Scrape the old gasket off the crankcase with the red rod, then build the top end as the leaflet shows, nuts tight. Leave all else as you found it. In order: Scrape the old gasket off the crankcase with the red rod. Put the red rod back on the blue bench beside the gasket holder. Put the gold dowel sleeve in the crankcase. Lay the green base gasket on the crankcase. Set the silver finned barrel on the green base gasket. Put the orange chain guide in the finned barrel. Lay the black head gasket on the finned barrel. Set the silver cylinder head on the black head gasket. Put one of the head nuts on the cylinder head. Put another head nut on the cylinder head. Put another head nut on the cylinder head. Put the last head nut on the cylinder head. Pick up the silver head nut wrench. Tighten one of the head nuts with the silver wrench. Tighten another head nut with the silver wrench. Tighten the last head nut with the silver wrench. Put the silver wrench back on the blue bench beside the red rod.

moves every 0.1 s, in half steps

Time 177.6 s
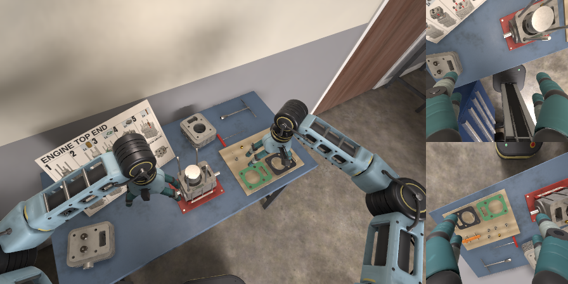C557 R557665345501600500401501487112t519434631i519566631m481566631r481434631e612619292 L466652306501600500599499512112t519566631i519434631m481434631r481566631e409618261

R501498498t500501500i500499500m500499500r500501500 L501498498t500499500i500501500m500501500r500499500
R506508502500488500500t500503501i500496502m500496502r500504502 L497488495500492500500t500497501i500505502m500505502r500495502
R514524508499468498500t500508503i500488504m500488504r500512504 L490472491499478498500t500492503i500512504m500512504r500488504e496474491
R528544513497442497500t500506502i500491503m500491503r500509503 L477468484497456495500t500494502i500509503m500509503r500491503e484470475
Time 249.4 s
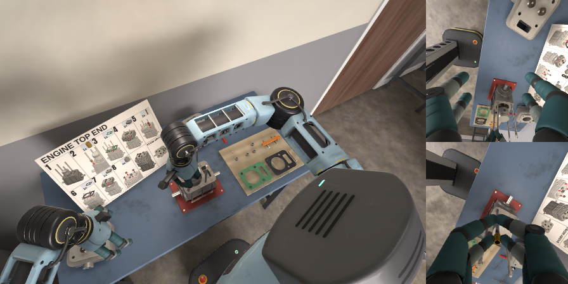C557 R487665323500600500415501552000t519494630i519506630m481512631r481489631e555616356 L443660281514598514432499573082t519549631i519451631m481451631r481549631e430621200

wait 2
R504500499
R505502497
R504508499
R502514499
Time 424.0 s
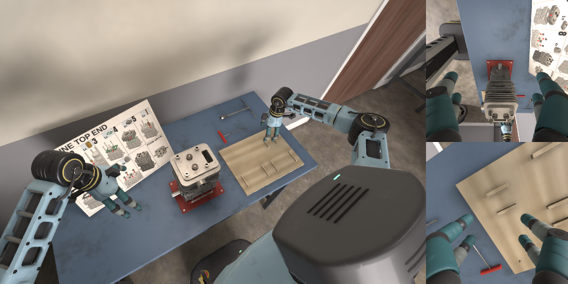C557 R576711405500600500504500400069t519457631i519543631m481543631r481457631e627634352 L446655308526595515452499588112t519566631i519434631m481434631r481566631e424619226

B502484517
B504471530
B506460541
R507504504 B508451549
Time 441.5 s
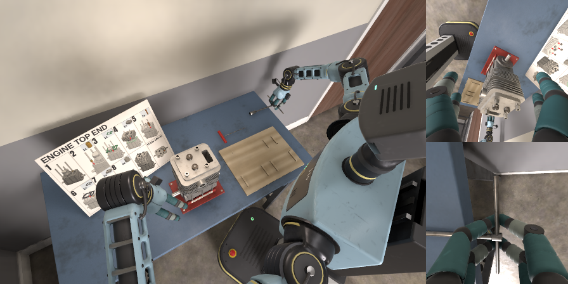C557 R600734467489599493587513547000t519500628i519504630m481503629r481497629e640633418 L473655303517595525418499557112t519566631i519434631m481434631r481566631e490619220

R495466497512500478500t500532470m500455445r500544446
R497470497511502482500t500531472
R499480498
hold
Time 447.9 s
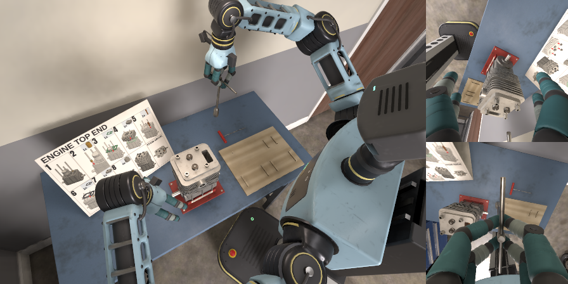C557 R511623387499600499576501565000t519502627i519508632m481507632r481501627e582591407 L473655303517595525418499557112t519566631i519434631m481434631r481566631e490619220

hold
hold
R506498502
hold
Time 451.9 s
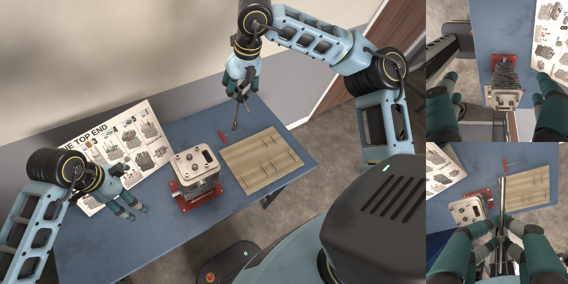C557 R523612364499600500596501527000t519502627i519508632m481507632r481501627e595579351 L453644304526595516450499586112t519566631i519434631m481434631r481566631e433608221

hold
hold
hold
R504496499500516500500 L503498503499522504500t500497500i500502500m500503500r500497500
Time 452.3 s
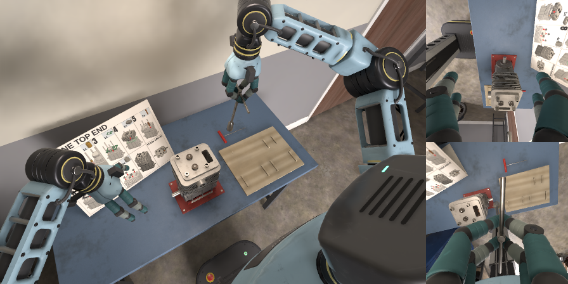C557 R523612364499600500596501527000t519502627i519508632m481507632r481501627e595579351 L453644304526595516450499587112t519566631i519434631m481434631r481566631e433608221

R502492499500532500500 L503498505500548506500t500491503i500512504m500513504r500487504
R502490499500546500500 L502498507501578511500t500495500i500504500m500505500r500495500
R501490498500548500500 L502498507500598515500t500490499i500509499m500509499r500491499
R490490491500540500500 L502496509500612516500t500492498i500507498m500507498r500493498
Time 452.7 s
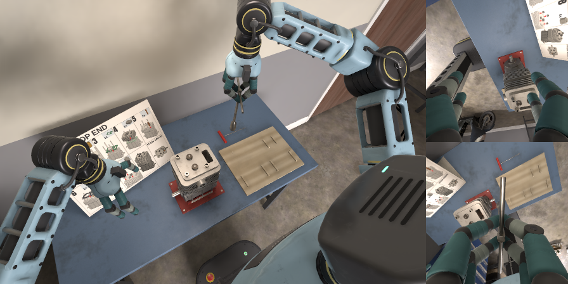C557 R522611364500600500600500503000t519502627i519508632m481507632r481501627e595578351 L452644304525597504492497600098t519556631i519442632m481443632r481557632e432607227

R475490485 L502494509500618516500t500490499i500508499m500509499r500491499
R460494477500498500500 L502494509504620516500i500510499m500511499r500489499e503488559
R451496475499474502500 L502494507507620514500t500490500i500511500m500512500r500489500
R449498472499458502500 L503496505511620513500t500489500i500511500m500512500r500488500
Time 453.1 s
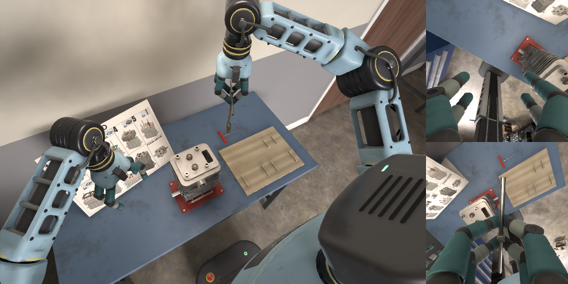C557 R516610361500600500600500505000t519502627i519508632m481507632r481501627e589577349 L451643306515599493557498582076t519546631i519453631m481455631r481545631e432606237

R449498472499450502500 L503496505513620512500t500489500i500512500m500510500r500488500
R452496471500448500500 L502498507514620510500t500489500i500512500m500511500r500489500
R451496473502448501500 L502498507514620510500t500490500i500511500m500510500r500491500
R455496474502450501500 L502498507515620506500t500489500i500512500m500511500r500489500
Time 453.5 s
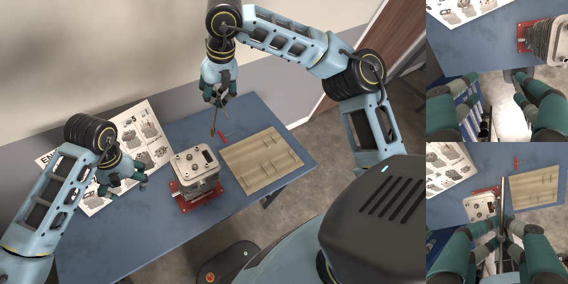C557 R507609356500600500594500534000t519502627i519508632m481507632r481501627e581578347 L450643308504600494596498527050t519533631i519466631m481466631r481534631e432606239

R459498477499454502500 L503496505516620502500t500493499i500510498m500511498r500489498e500500494
R473500485499468502500 L503494505515620498500t500496500i500504500m500504500r500496500
L501494504516618496500t500491500i500510500m500509500r500491500
L500494506517614492500t500489501i500511501m500511501r500489501
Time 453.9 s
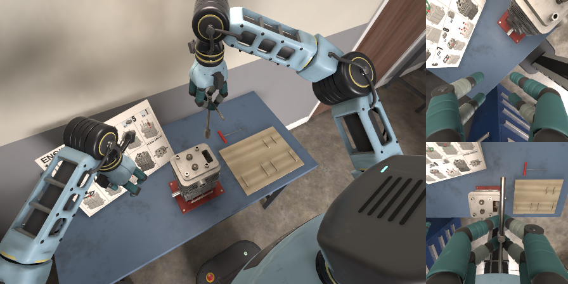C557 R502610354500600499587501549000t519502627i519508632m481507632r481501627e575578344 L450643310503600501591497460032t519524631i519475631m481475631r481525631e432606237

L504498509520606489500t500489500i500512500r500489500
L514504518529590477500t500497499i500505499m500504499r500495499
L524512527537570460500t500487495i500521492m500520492r500480492
L536522536546550444500t500495499i500508498m500508498r500492498
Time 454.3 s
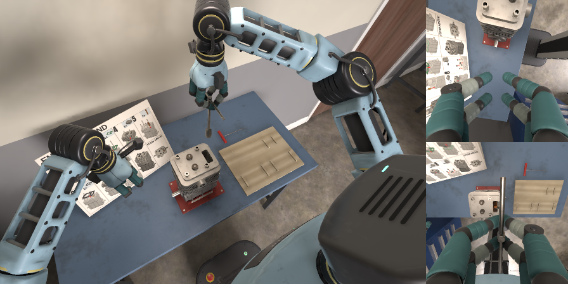C557 R502610354499600499587501550000t519502627i519508632m481507632r481501627e575579345 L453644314521597512560497420006t519512629i519490629m481489628r481511628e432609234

L542528544549534432500t500485494i500523489m500523489r500477489e499532465
L548532548549522424500t500503503i500494504m500494504r500506504
L550532552549516424500t500495498i500508497m500508497r500491497
L554530555544512427500t500505503i500491504m500493504r500508504
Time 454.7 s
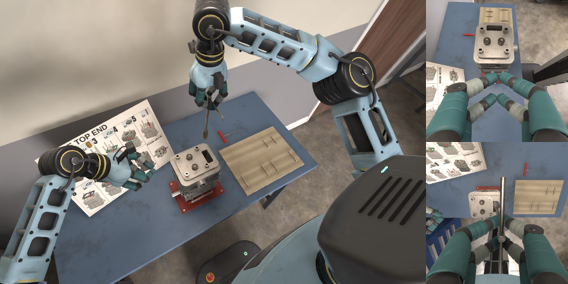C557 R502610354499600499587501549000t519502627i519508632m481507632r481501627e575579345 L462649322561574529546498411000t519509629i519495628m481493628r481506628e432615229

L559526561540510434500
L561518566531506444500
L564514570524504455500i500495502
L562508570520502462500
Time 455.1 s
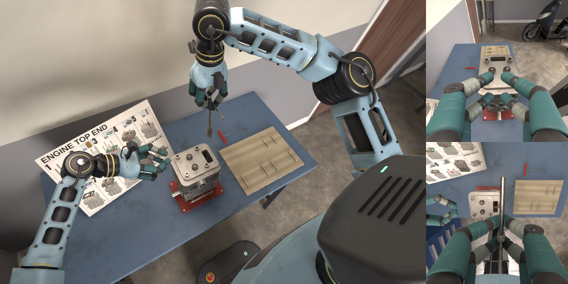C557 R502610354499600499587501549000t519502627i519508632m481507632r481501627e575579345 L470651332579549536542500409009t519513631i519488630m481488631r481513631e433623234

L561508566517502465500m500499500
L556508562514502469500
L551506559513502472500e528560559
L537502541e526552544
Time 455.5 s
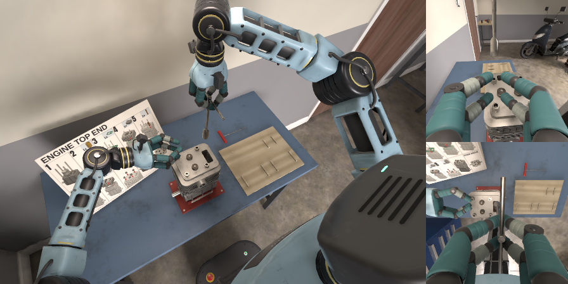C557 R502610354499600499587501549000t519502627i519508632m481507632r481501627e575579344 L480652344588528538540501408010t519513631i519487631m481487631r481514631e436632244

L523500523505500489500e516532525
Le508512510
hold
R503496497 L503500497
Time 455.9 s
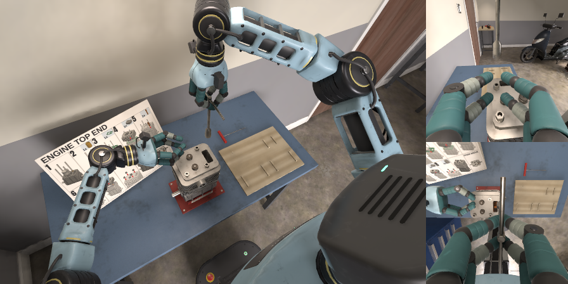C557 R502610354499600499587501549000t519502627i519508632m481507632r481501627e575578345 L482652346589525539540501408010t519513631i519487631m481487631r481514631e437635247

hold
R497504497500498500500 L514502504
R485516494500496500500 L536508513
R481522493502494501500 L548512521498498501500
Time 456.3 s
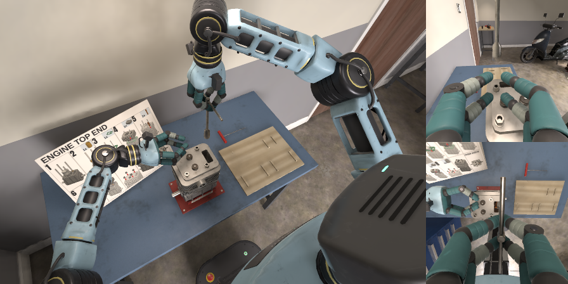C557 R500611353499600499586501551000t519502627i519508632m481507632r481501627e574579344 L484653347589525539540501408010t519513631i519487631m481487631r481514631e438636247

L546516520
L538516514
L530514510
R505498497500500500500 L523510506
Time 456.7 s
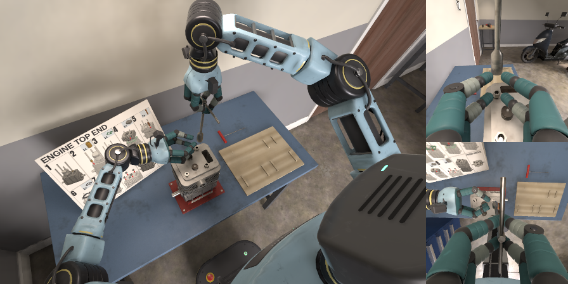C557 R499613353499600500585501552000t519502627i519508632m481507632r481501627e572580344 L490656350588526539540500409010t519513631i519487631m481487631r481514631e439638250

L514506504
hold
hold
hold
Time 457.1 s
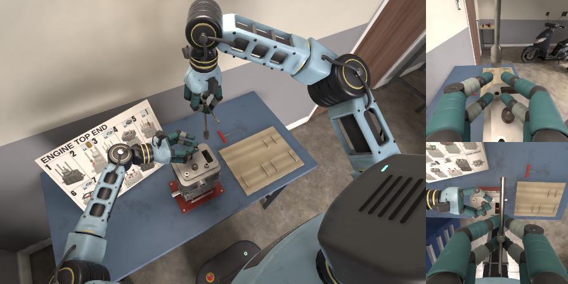C557 R499613353500600500585500552000t519502627i519508632m481507632r481501627e572580344 L491656351588526539541500409010t519513631i519487631m481487631r481514631e440638251

hold
hold
hold
L504498501
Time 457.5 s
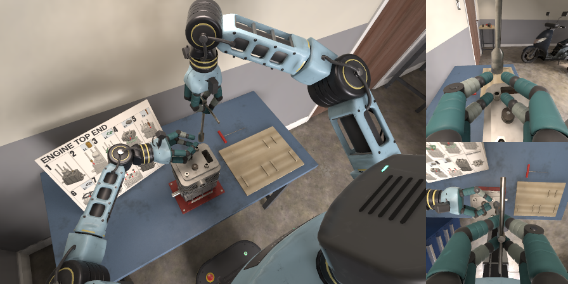C557 R499613353499600500585500552000t519502627i519508632m481507632r481501627e572580344 L491656351588526539541500409010t519513631i519487631m481487631r481514631e440638251

hold
hold
L504498499
hold
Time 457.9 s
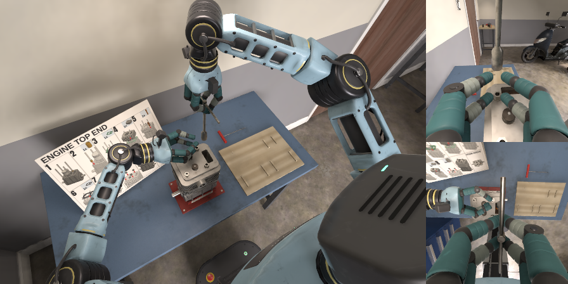C557 R499613353499600500585500552000t519502627i519508632m481507632r481501627e572580344 L491656351588526539541500409010t519513631i519487631m481487631r481514631e440638251

hold
R499510496 L506498500
R495520495 L510500503
R494528492
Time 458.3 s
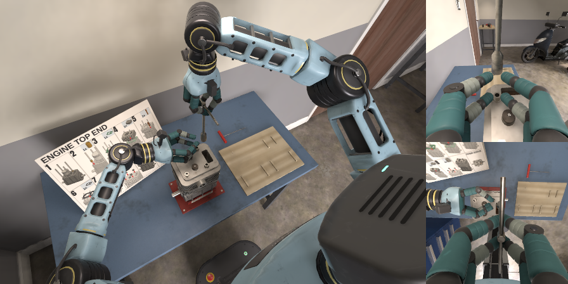C557 R498615353499600500585500552000t519502627i519508632m481507632r481501627e572580344 L492656351588526539541500409010t519513631i519487631m481487631r481514631e440638251

R494530492
R492530492 L504498499
R490528491
R488522491
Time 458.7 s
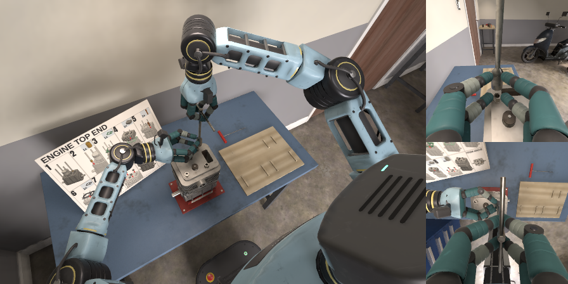C557 R496620352500600500585500552000t519502627i519508632m481507632r481501627e571582345 L492656352588526539541500409010t519513631i519487631m481487631r481514631e440638252

R488518489
R487512488
R487510488
R488508491
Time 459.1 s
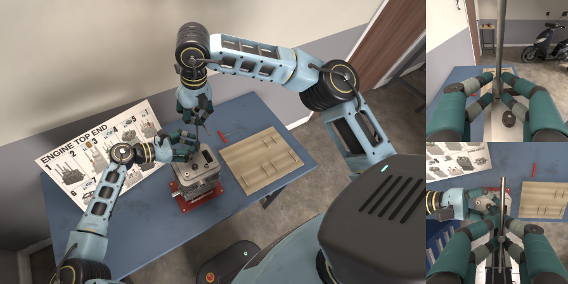C557 R493622350500600500586500552000t519502627i519508632m481507632r481501627e569583344 L492656351588526539541500409010t519513631i519487631m481487631r481514631e440638252

R491510494
R495512497
R501512498
hold
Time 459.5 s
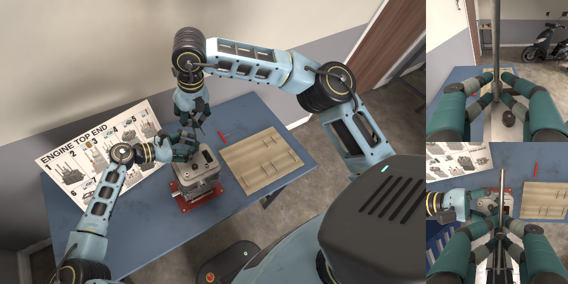C557 R492624349500600500585500552000t519502626i519508632m481507632r481501627e567584344 L492656351588526539541500409010t519513631i519487631m481487631r481514631e440638252

R504504499m500451439
hold
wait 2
L505498497
hold
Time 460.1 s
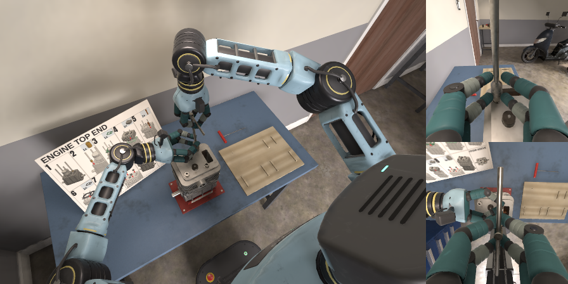C557 R492625349500600500585500552000t519502626i519508632m481507632r481501627e568585344 L492656351588526539541500409010t519513631i519487631m481487631r481514631e440638252

L504500499
L504500501
L503498503
hold
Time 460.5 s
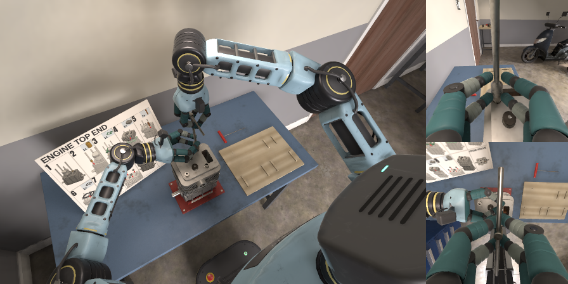C557 R492625349500600500585500552000t519502626i519508632m481507632r481501627e568585344 L492656352588526539541500409010t519513631i519487631m481487631r481514631e440639252

L504498501
hold
L505500497
Lr500499500
hold
L502498501
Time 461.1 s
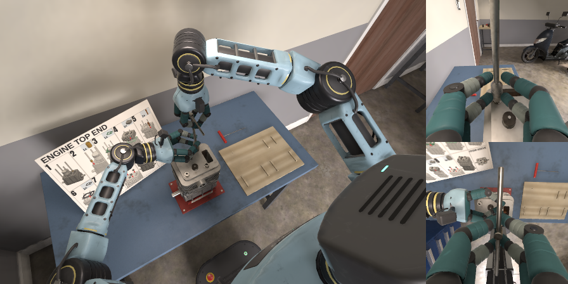C557 R492625349500600500585500552000t519502626i519508632m481507632r481501627e568585344 L492656352588526539541500409010t519513631i519487631m481486631r481514631e440639252

L501498502
L503498503
L504498501
L504498499
L507496498r500499499
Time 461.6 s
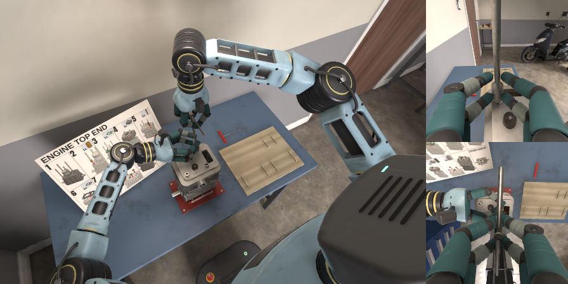C557 R492625349500600500585500552000t519502626i519508632m481507632r481501627e568585344 L492656352588526539541500409010t519513631i519487631m481486631r481514631e440639252

hold
hold
L506498500r500499500
L506498502
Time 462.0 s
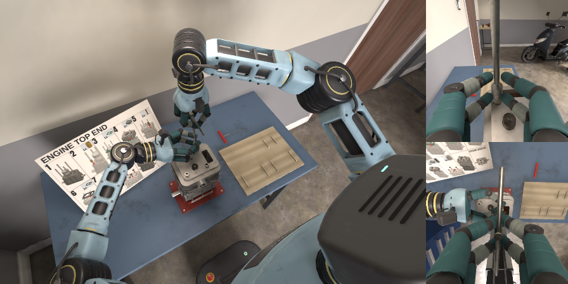C557 R492625349500600500585500552000t519502626i519508632m481507632r481501627e568585344 L493656352588526539541500409010t519513631i519487631m481486631r481514631e440638252

Lr500498500
hold
L505500497
L507500498
L507500498
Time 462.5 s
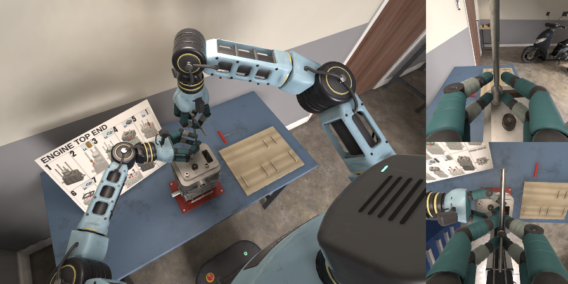C557 R492625349500600500585500552000t519502626i519508632m481507632r481501627e568585344 L493656352588526539541500409010t519513631i519487631m481486631r481514631e440638252

hold
hold
L506498502r500498499
hold
Lm500502500
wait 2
R508500500
R514500504
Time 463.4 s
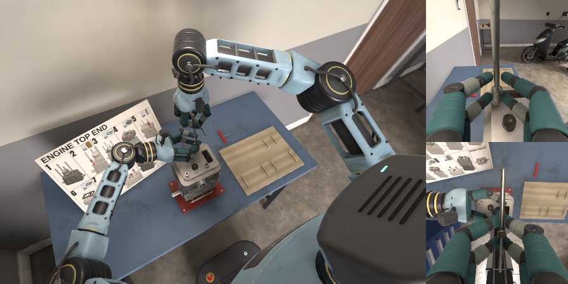C557 R492625350500600500585500552000t519502626i519508632m481507632r481501627e568585344 L493656352588526539541500409010t519513631i519487631m481486631r481514631e440638252

R517502505
R516506502 L504500499
R514510502 Lm500502499
R510512501 L501498498t500505500i500495500m500497499r500503500
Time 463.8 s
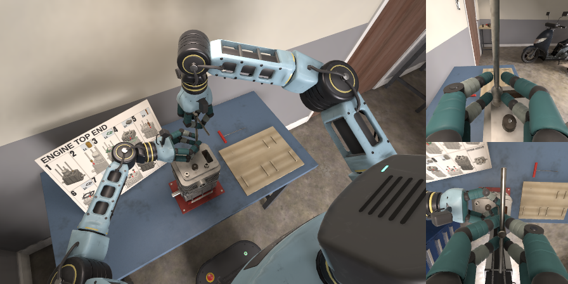C557 R494626350499600500585501552000t519502626i519508632m481507632r481501627e570585345 L493656352588526539541500409010t519513631i519487631m481486631r481514631e440639252

R508510500 L486498492m500496499r500504500
L469498484t500506500i500494500m500495499r500505500
L457496476t500507500i500493500m500492500r500508500
L453494473
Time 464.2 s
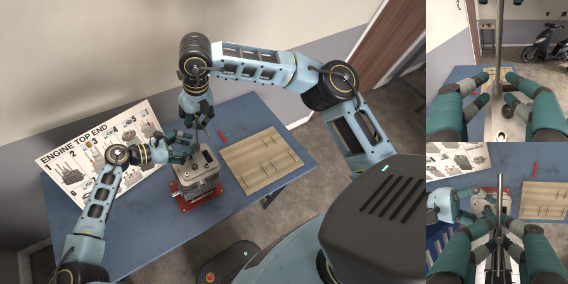C557 R495627350499600500585500552000t519502626i519508632m481507632r481501627e571586346 L488656350588526539541500409025t519521631i519480631m481480631r481520631e440638250

R502498499 L453494475t500508500i500491500m500491501r500509500
L459496477e498504485
L471498484m500495500r500505500e500508492
hold
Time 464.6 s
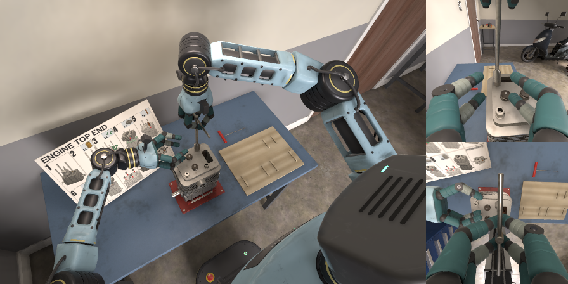C557 R495627350500600500585500552000t519502626i519508632m481507632r481501627e571586346 L481655346588526540541500409039t519527631i519472631m481473631r481527631e439638247

hold
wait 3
Rt500526478i500452447m500453447r500538459
Rt500507494i500470476m500471476r500518485
Rt500481503i500505496m500506496r500485502
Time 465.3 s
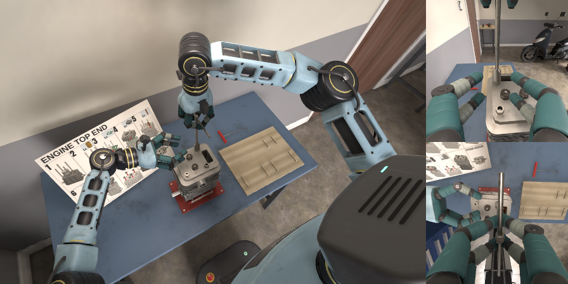C557 R495627350500600500585500552000t519500626i519508632m481508632r481501626e570586346 L481655346588526539541500409040t519528631i519472631m481472631r481528631e439639246

Rt500471505i500520499m500520499r500471505
hold
hold
hold
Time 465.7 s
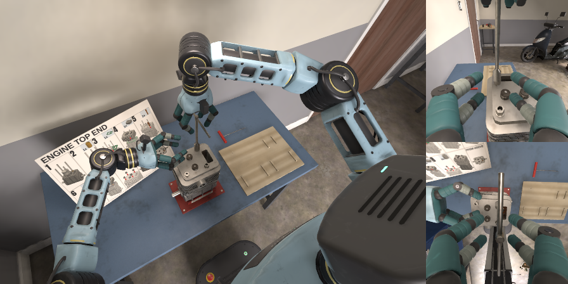C557 R495627350500600500585500552037t519473631i519526631m481526631r481474631e570586346 L481655346588526539541500409040t519528631i519472631m481472631r481528631e439639246

Rr500496500
hold
hold
R506484500e497490495
R510454503e497476487
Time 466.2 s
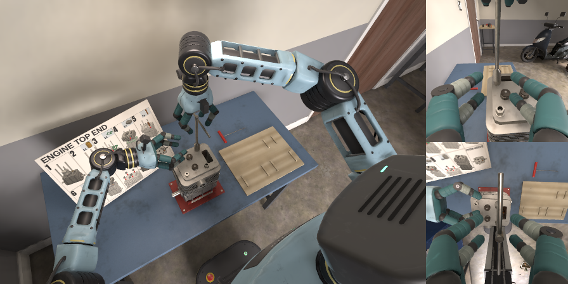C557 R495627350500600500585500552039t519472631i519528631m481528631r481472631e571585346 L481655346588526539541500409040t519528631i519472631m481472631r481528631e439639246

R512432503
R512422501
R511436499
R508460500
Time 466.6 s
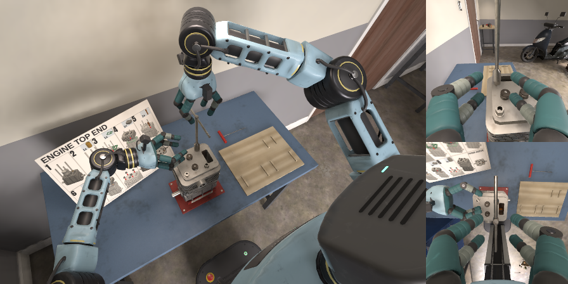C557 R496615351499600500585501552039t519472631i519528631m481528631r481472631e570580343 L481655346588526539541500409040t519528631i519472631m481472631r481528631e439638246

hold
hold
R504498499
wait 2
Rt500510501i500497502m500497502r500503502
